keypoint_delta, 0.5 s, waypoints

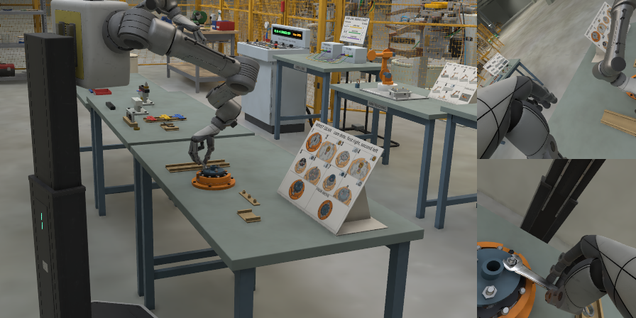R -134 678 2292, -4 100 -6, -96 -6 -27, 8, tips 16 38 134, 26 62 135, 7 63 135, -11 47 60. L -208 277 2588, 0 100 0, -98 0 22, 104, tips 9 10 133, 25 -112 135, 6 -113 135, -11 -113 131. Base. Camera 743, 0 28 96, 100 -2 0

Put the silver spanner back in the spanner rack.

R496498518492500498508501502t495517494i498490496m499492496r500499500 L500500500 B500500500
